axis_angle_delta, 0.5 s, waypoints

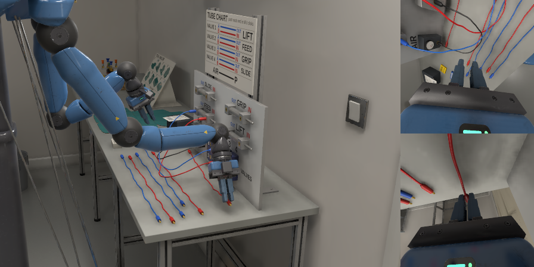R 577 -323 50, -5 -57 -82, 100 -9 0, 11. L 440 164 198, 41 11 -91, -89 -15 -42, 19. Base. Camera -19 -1608 734, 34 89 -31, 94 -35 2

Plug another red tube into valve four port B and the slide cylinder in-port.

right position: -2.0 -3.8 2.2; rotation: -0.02 0.00 1.00 4.4; gripper: 0.0
left position: -0.1 2.8 0.0; rotation: 0.95 0.11 -0.28 11.0
